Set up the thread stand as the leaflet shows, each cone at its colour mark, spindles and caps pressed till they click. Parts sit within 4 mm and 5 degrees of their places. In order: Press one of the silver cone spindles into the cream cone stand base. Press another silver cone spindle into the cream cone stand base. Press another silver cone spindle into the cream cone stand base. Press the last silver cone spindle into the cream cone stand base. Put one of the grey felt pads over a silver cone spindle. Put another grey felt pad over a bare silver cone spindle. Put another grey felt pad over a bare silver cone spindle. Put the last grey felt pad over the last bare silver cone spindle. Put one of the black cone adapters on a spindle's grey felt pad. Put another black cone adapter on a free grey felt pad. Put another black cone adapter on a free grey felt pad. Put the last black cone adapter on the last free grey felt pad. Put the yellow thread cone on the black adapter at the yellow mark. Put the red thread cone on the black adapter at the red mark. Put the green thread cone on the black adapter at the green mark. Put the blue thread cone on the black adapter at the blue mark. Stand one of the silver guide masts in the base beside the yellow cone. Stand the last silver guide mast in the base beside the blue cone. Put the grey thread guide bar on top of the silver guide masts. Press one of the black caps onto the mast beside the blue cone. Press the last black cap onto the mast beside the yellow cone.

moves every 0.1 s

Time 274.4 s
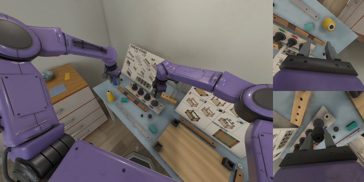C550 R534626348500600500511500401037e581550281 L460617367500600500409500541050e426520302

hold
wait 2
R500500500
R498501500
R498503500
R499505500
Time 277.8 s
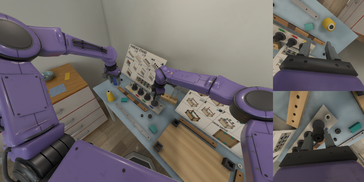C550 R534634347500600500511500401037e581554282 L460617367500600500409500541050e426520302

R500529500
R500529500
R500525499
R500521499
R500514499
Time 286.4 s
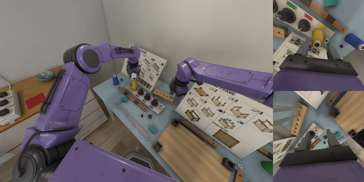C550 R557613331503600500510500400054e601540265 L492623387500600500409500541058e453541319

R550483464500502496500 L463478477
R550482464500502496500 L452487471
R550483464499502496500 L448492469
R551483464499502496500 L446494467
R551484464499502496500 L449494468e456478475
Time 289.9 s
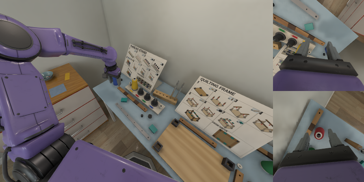C550 R706625228534594497493500400063e620597185 L460617367500600500409500541058e425520303

R500500500500500499500
hold
hold
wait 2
R499505500
R498511501
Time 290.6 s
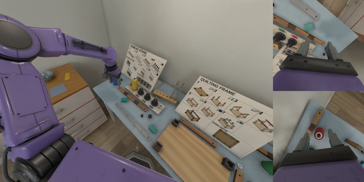C550 R706626228534594497493500400063e619597185 L460617367500600500409500541058e425520303

R498522501
R498529502
R499532501
R499530501e494510498
R499522500e496506498
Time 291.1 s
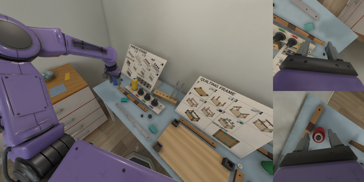C550 R705638228534594497493500400063e617602185 L460617367500600500409500541058e425520303

R499514500
R500506500
R500502500
hold
R500500500500500500460
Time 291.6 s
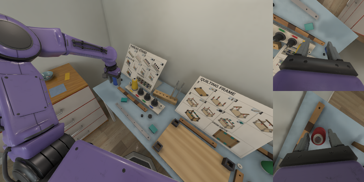C550 R705642228534594497493500400063e616603184 L460617367500600500409500541058e425520303

R500500500500500500460
R500500500500500500460
R500500500500500500490
R500498500500500500490
R499492501500499500490
R496484503
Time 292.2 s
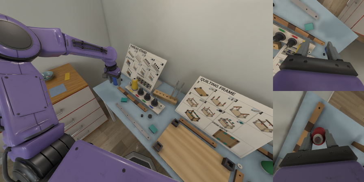C550 R705641228534594497494500400043e616603184 L460617367500600500409500541058e425520303

R489471509500497500500
R480460514500495500500
R473452520500493500500
R469450523500491500500 L499500500
R468450525500491501500
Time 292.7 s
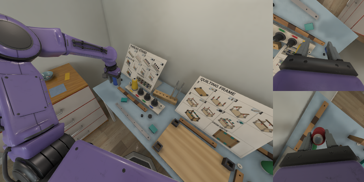C550 R696624235535594501502500400043e617598181 L460617367500600500409500541058e425520303

R467451526500491501500
R467451526500491501500
R467452526500490501500
R465455527500490501500
R462461529500489500500
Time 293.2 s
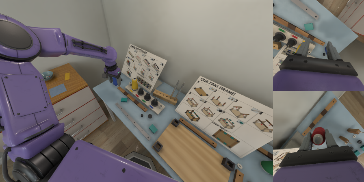C550 R683604245534594505515500401043e621589182 L460617367500600500409500541058e425520303

R458472532500487500500
R454483536500485500500
R451491538500484501500
R449494540500484501500
R448495540500484501500
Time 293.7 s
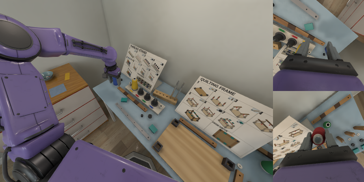C550 R663594261532594512536499407043e624584186 L460617367500600500409500541058e425520303

R448495540500484500500
R448495539501483501500
R448495539501483501500
R448495539501483501500
R447496540500484500500
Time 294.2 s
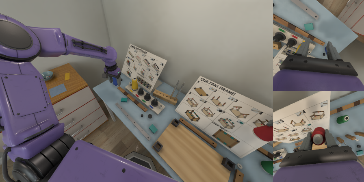C550 R637592281528594520561499421043e628576194 L460617367500600500409500541058e425520303

R447499540500485500500
R447501539501485501500
R448504538501486501500
R448505538501486501500
R448506538501487501500
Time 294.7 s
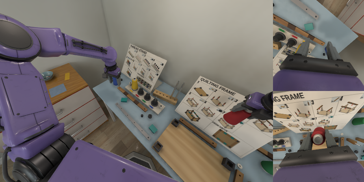C550 R613592299523594526577499436043e629559208 L460617367500600500409500541058e425520303

R447506539501487501500
R447506539501487501500
R447506539501487501500
R448505539501486501500
R448506539501486501500
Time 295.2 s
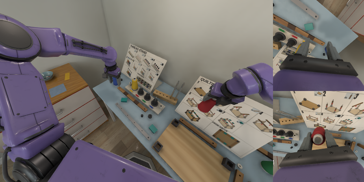C550 R589595316517594530589499453043e625547229 L460617367500600500409500541058e425520303

R448506538501487501500
R447506538501487501500
R447506538501487501500
R447506539501486500500
R448506539501486500500
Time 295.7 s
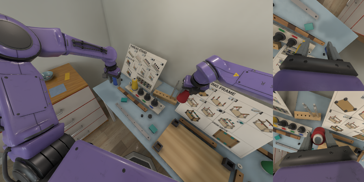C550 R565599334510594532596499473043e614542251 L460617367500600500409500541058e425520303

R448507539501486500500
R448508538501486501500
R448508538501485501500
R448508538501485501500
R448508538501485500500
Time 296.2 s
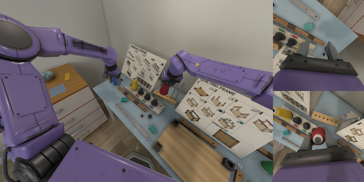C550 R542602351502594533600500495043e597544270 L460617367500600500409500541058e425520303

R448508538501486500500
R447508538501486501500
R448508539501486501500
R449508538501486501500
R454510534502487500500
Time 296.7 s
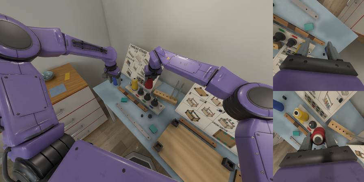C550 R518607368494594532598500518043e572552284 L460617367500600500409500541058e425520303

R461511528502489500500
R475512518502493500500
R488510510
R497506504
hold
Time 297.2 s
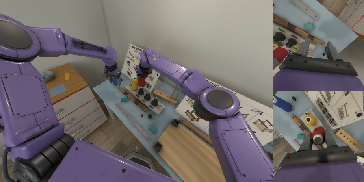C550 R507612376491594533596500528043e557559287 L460617367500600500409500541058e426520303

hold
hold
hold
hold
hold
hold
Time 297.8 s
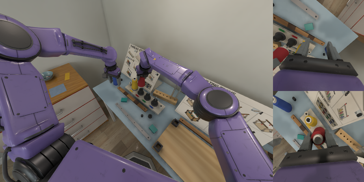C550 R507612376491594533596500528043e557559287 L460617367500600500409500541058e425520303

R500505499
R500512498
R500523498
R500531498
R500538499
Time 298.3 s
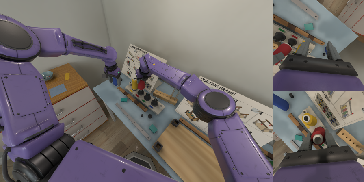C550 R507621376491594533596500528043e558562287 L460617367500600500409500541058e425520303

R500539499
R500533499
R500525499
R500515500
R500509500500500500515
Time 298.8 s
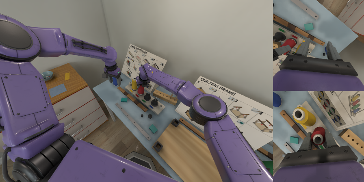C550 R507634376491594533596500528043e558570288 L460617367500600500409500541058e425520303

R500504500
hold
hold
R501499500
R501491499
R501481499
